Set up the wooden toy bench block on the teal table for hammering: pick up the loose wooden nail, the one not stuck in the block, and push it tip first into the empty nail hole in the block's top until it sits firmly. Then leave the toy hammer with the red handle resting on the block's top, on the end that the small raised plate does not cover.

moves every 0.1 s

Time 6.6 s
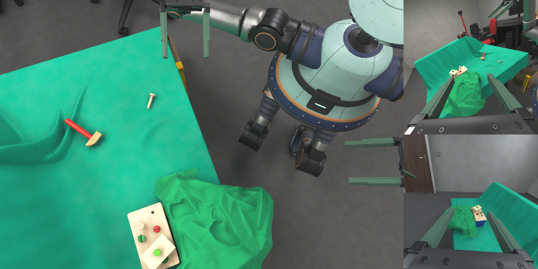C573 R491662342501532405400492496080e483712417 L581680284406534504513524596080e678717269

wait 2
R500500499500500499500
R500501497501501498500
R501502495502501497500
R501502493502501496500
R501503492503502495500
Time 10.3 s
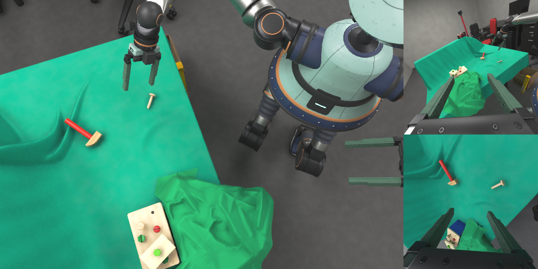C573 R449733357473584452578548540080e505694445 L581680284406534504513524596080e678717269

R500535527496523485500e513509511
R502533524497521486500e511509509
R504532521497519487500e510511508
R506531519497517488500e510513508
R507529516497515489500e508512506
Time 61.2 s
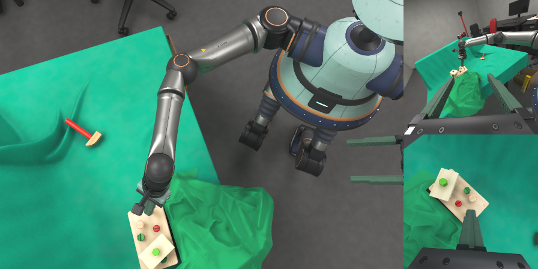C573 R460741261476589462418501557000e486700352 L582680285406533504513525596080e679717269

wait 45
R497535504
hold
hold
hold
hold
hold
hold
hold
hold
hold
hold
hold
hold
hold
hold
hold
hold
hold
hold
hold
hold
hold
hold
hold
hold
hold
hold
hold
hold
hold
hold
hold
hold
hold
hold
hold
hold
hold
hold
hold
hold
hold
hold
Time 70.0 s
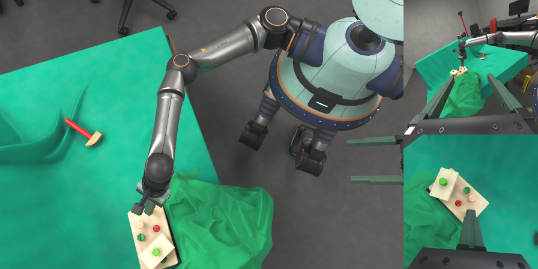C573 R460741261476590463417502556000e486700352 L582680285406533504513525596080e679717269

hold
hold
hold
hold
hold
hold
hold
hold
hold
hold
hold
hold
hold
hold
hold
R498535504
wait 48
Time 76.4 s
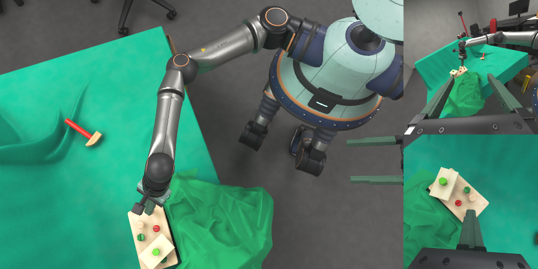C573 R460741261476590462418502557000e486700353 L582680285406533504513525596080e679717269

hold
hold
hold
hold
hold
hold
hold
hold
hold
hold
hold
hold
hold
hold
hold
hold
hold
hold
hold
hold
hold
hold
hold
hold
hold
hold
hold
hold
hold
R498534504
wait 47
R498534505
hold
hold
hold
hold
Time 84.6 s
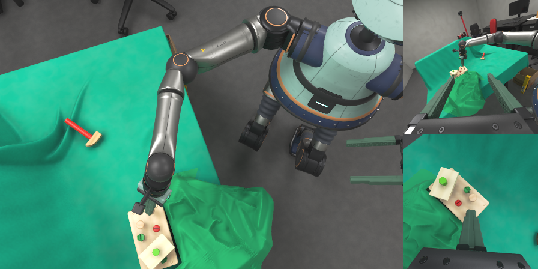C573 R460742262476589462417502556000e485700353 L582680285406533504513525596080e679717269

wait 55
R497533504
hold
hold
hold
hold
hold
hold
hold
hold
hold
hold
hold
hold
hold
hold
hold
hold
hold
hold
hold
hold
hold
hold
hold
hold
hold
hold
hold
hold
hold
hold
hold
hold
hold
hold
hold
hold
hold
hold
hold
hold
hold
hold
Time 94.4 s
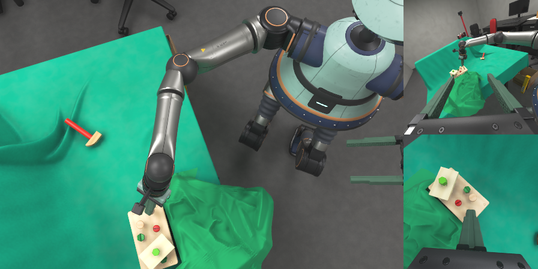C573 R460742262476590463418502556000e485700353 L582680285406533504513525596080e679717269

hold
hold
hold
hold
hold
hold
hold
hold
hold
hold
hold
hold
hold
hold
hold
R498533504
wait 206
R499523503
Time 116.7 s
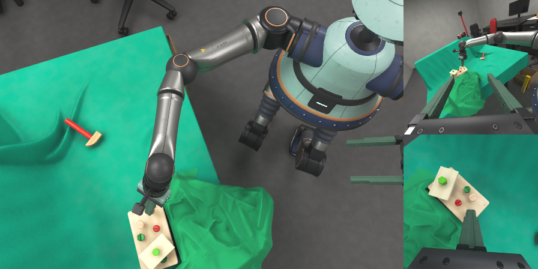C573 R460742262476590463418501557000e485700353 L582680285406533504513525596080e679717269

R499514503
R500504502
R501495501
R501486500
R501480499
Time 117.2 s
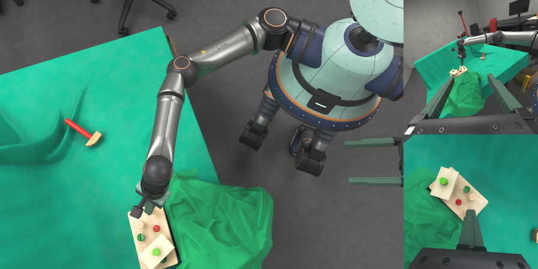C573 R460739262477592467418500557000e487698350 L581680284406534504513524596080e679717269

R500485500
R500491500
R500495500
hold
hold
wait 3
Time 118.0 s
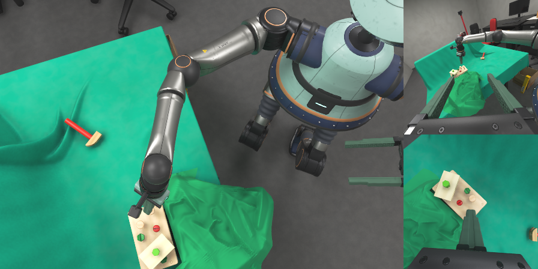C573 R460734262478592467418500557000e488695350 L581680284406534504513524596080e679717269

R500502500
hold
hold
hold
R498490502
R496478507
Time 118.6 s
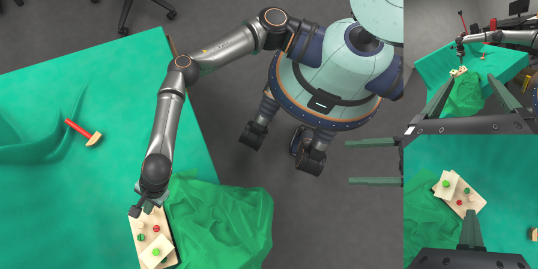C573 R460735262478592467418500557000e488695350 L581680284406534504513524596080e679717269

R490471518501500501500
R483473530502500501514
R478481540503500502508
R475490547504500503512
R474499548504500503500
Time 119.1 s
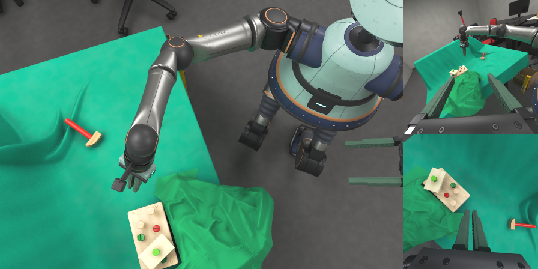C573 R452722277475592470418496557006e482691362 L581680284406534504513524596080e679717269

R473505548504500502518
R473510547504500502500e490506538
R473515547503500502509e492505539
R473518545503500502500e494510536
R473521544503500502508e496512534
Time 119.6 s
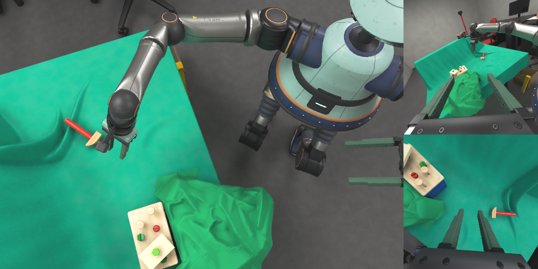C573 R436727305470592476418488556033e477695383 L581680284406534504513524596080e679717269

R474525542503500502500
R475528539503500502507
R475531536503500502500
R474534534503499502500
R474537531503500502500
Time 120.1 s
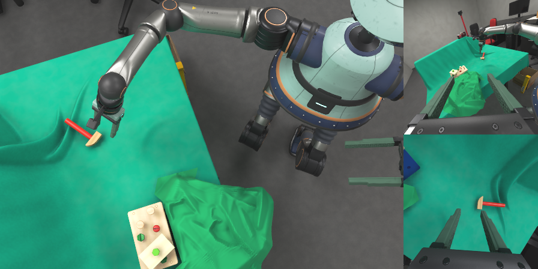C573 R422744326467592481418482555048e477701398 L581680284406534504513524596080e679717269

R477538524503500501500
R481536517502500501500
R485533510
R490526504
R494518499
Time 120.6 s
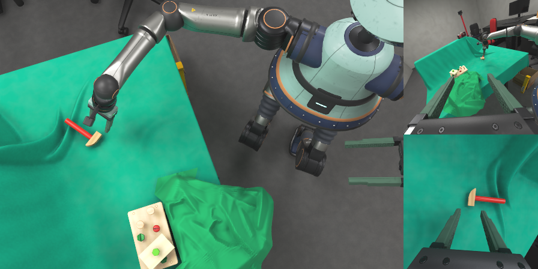C573 R413761334465592484419479554048e477704400 L581680284406534504513524596080e679717269

R497509499
R499503500
hold
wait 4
R500499500
hold
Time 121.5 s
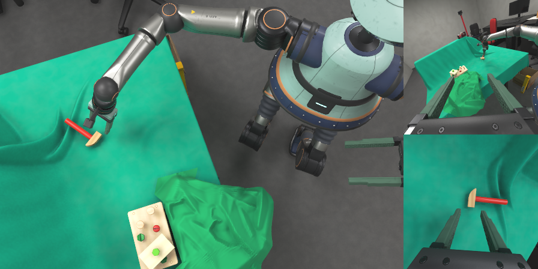C573 R411764334465592483419479554048e477705399 L581680284406534504513524596080e679717269

hold
hold
R497507499
R494516499500501499503
R493523498500502498500
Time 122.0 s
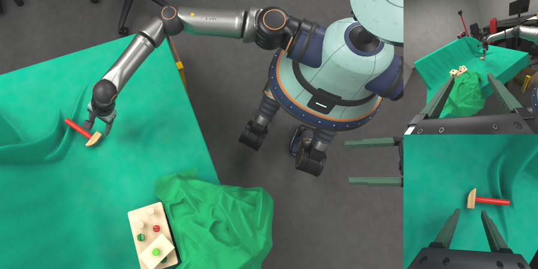C573 R410767334466592484419480555050e477706397 L581680284406534504513524596080e679717269

R492524498500502498494
R492523498
R493520497
R494516497
R495512498
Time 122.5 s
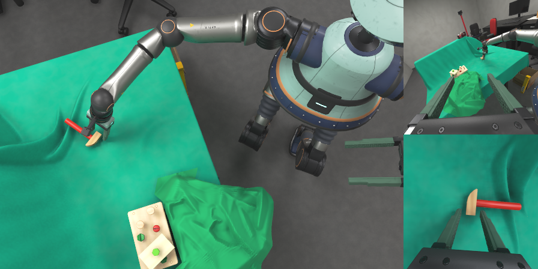C573 R406779332467593484420481556044e477710390 L581680284406534504513524596080e679717269

hold
hold
R500500500
R500500500500500500460
R500500500500500500460
R500500500500500500460
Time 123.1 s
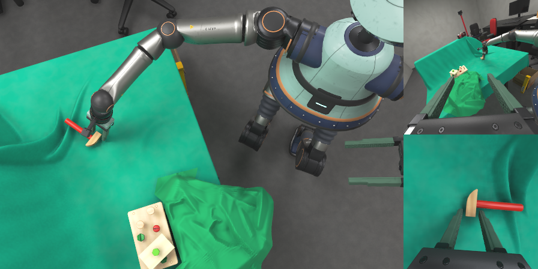C573 R405780332467593484420481556034e477710389 L581680284406534504513524596080e679717269

R500500500500500500466
hold
hold
hold
hold
R500489500
